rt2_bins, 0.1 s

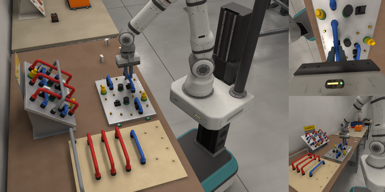R 338 -222 88, 0 1 -100, 94 -35 0, 12. Base. Camera 1025 784 978, -47 -60 -64, -79 62 0

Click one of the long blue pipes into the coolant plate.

0 128 128 125 128 128 128 254 128 128 128
